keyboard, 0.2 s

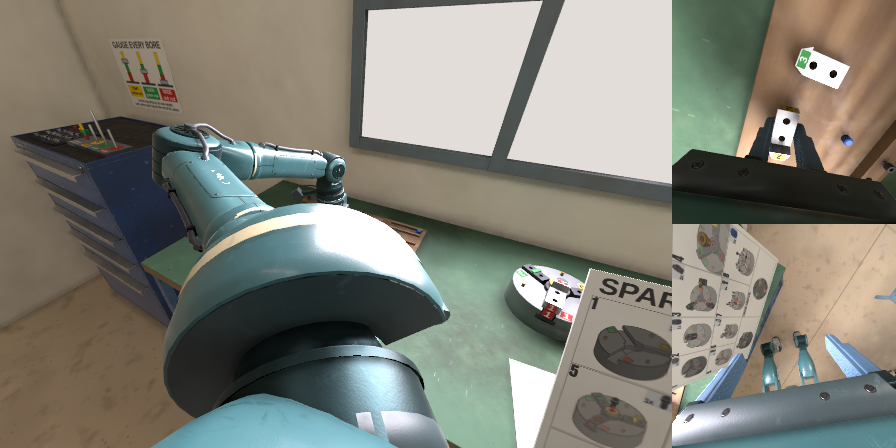R 452 156 -81, 0 100 0, 18 0 -98, 110. L -13 442 583, 1 100 0, 41 -1 91, 28. Base. Head 80 34. Camera 488, 0 56 83, 100 0 0

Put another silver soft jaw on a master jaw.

L> d25 r30 s9 e8 x9
